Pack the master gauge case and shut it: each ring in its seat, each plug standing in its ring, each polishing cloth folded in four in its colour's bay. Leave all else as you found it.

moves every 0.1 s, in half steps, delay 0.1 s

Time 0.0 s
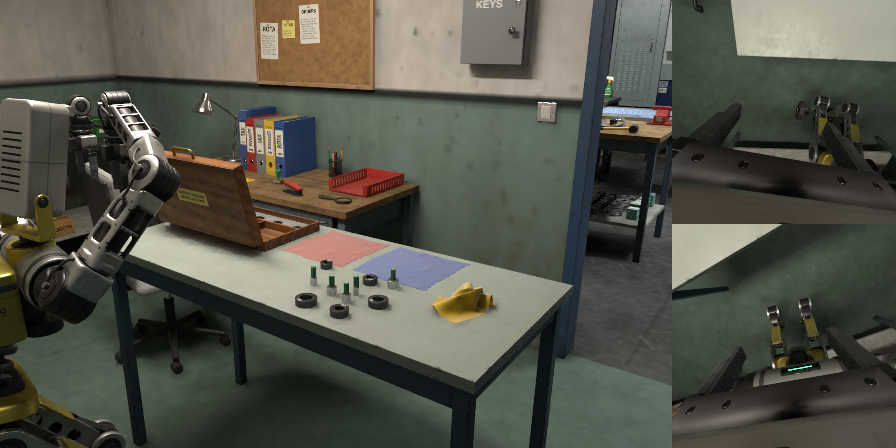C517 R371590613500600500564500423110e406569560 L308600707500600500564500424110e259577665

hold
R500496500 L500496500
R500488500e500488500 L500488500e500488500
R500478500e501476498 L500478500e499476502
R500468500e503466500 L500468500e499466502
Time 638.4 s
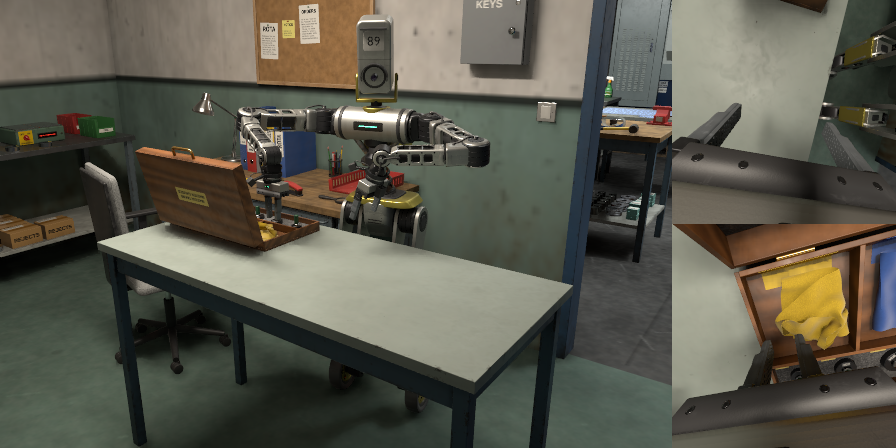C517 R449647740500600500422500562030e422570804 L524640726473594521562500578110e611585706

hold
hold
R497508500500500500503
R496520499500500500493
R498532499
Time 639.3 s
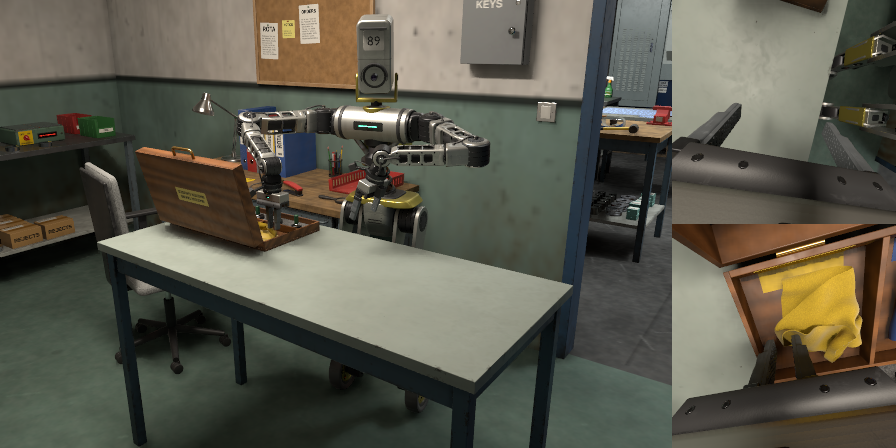C517 R448657740500600500422500562022e422575802 L524640726473594521562500578110e611585706

R498520499
hold
hold
R500500500500502500478
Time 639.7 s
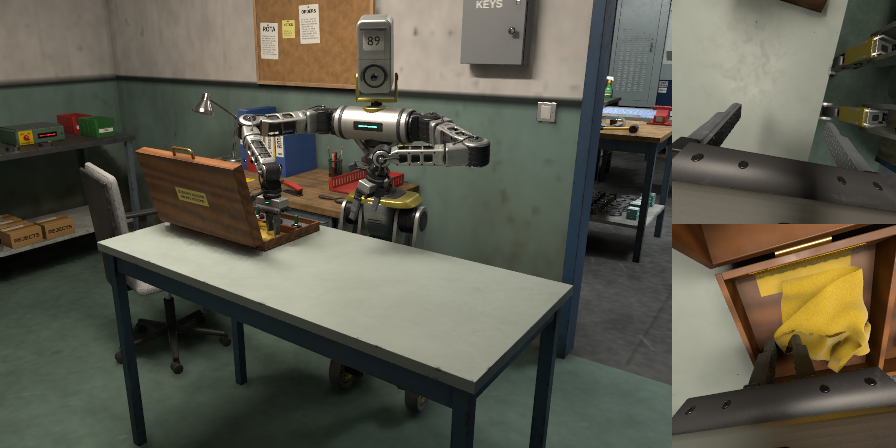C517 R448660740500600500422500562022e422577801 L524640726473594521562500578110e611585706

hold
hold
hold
hold
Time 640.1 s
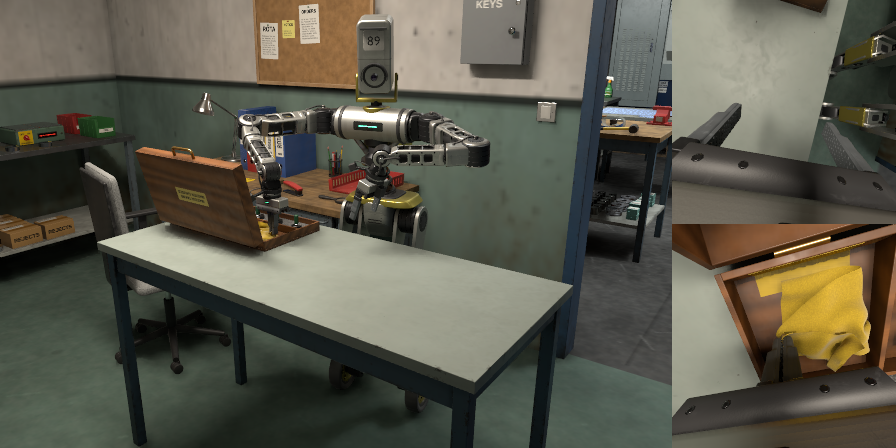C517 R448660740500600500422500563002e422577801 L524640726473594521562500578110e611585706

hold
R500484500500498500500
R500468500
R503454500500496500500
R506446500e499468504
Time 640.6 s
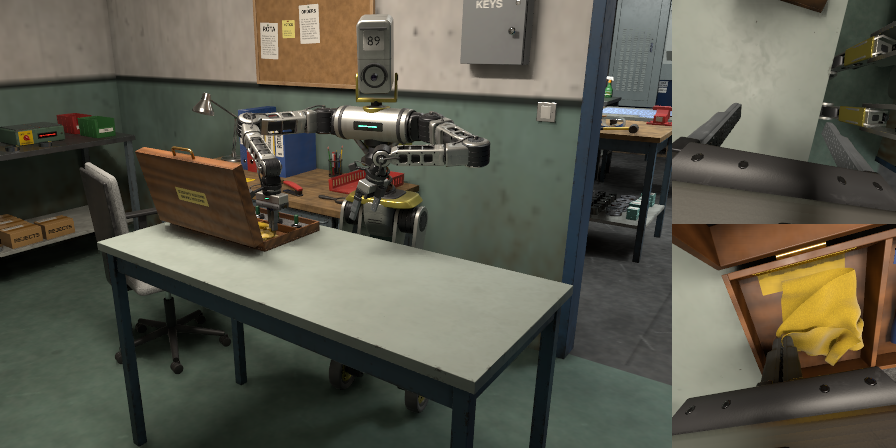C517 R448654739500600500421500561002e422575802 L524640726473594521562500578110e611585706

R506438500500494500500
R504434498501492498500
R506436500501488498500
R507436498498484499500
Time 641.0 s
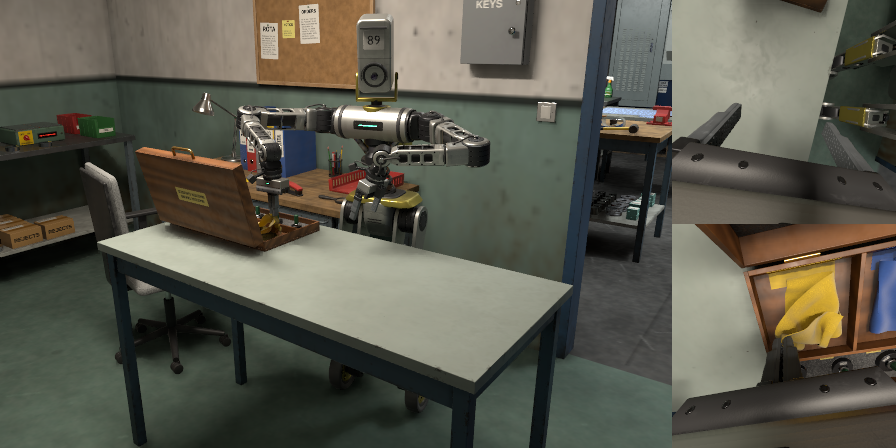C517 R449640739501600500417501556002e422568804 L524640726473594521562500578110e611584706

R513434498498480499500
R517436502498478499500
R518438500497476497500 L500496497502500501500
R520438499497476497500e505472504 L500492494503500505500
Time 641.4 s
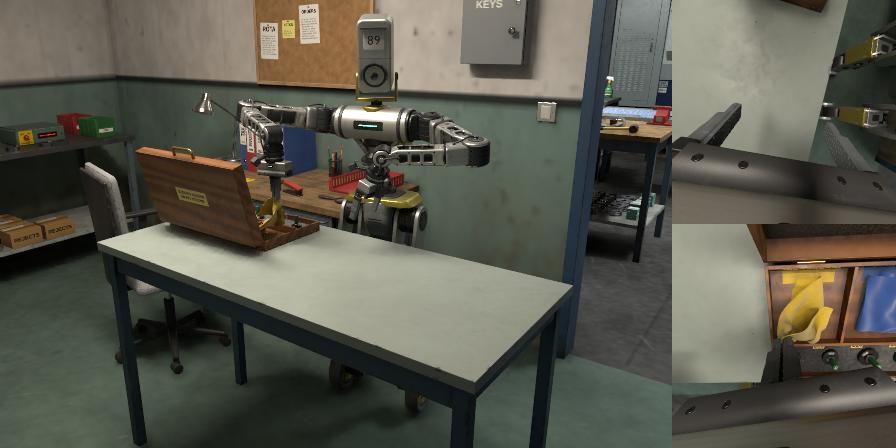C517 R452626739502600498409503542002e422563806 L524639726473594522562500578110e611584706

R520438499497474497500e506470502 L497488492505500507500
R520438499495472496500 L496484489506500508500
R518444500495472496500 L493482486508500509500
R517450502495470496500 L493482486509500511500
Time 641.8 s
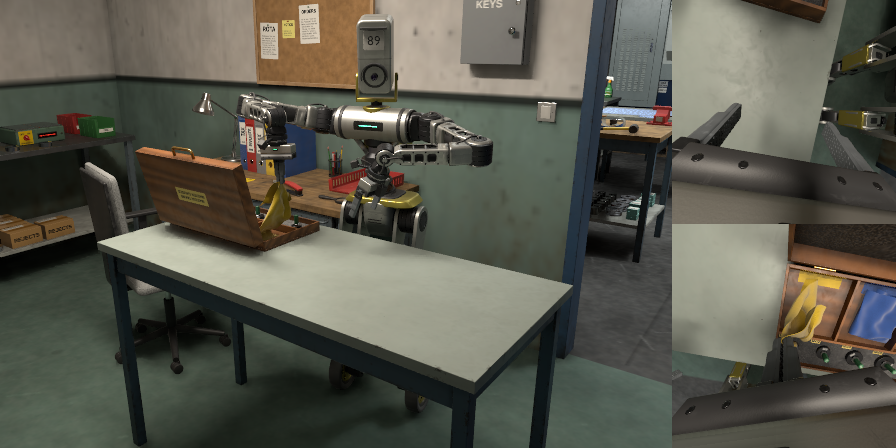C517 R456613739505600495403506522002e423558807 L523636723467591526562500578110e614584707

R517454499494470498500 L496480486509500511500
R515456497494470498500 L496480486508500509500
R518462497494470498500 L495482488508500509500
R521466497494470498500 L495482488508498509500
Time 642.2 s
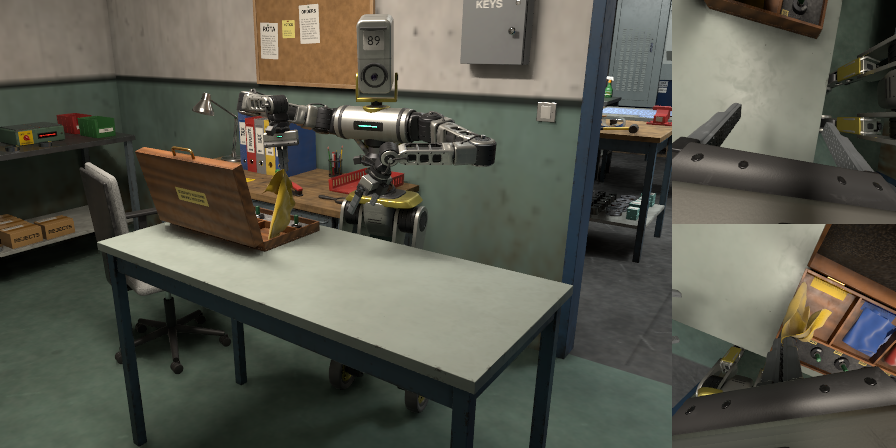C517 R460603739509599492400509499002e423556807 L522632720460586532562500578110e616585708

R521466497493470499500 L495482488508498509500
R520464499493470499500e504484501 L495480488506500511500
R518464500493470496500 L495480488506500511500
R518466497493470496500 L496478489508500509500
